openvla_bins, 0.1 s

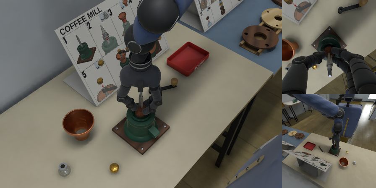R -1 36 934, 0 64 77, 100 -1 0, 12, tips 0 -19 176, 15 16 178, -15 15 177. Camera 873, 0 -64 -77

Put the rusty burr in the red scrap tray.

129 126 126 128 128 128 0 128 128 128 128 128 128 128 128 128
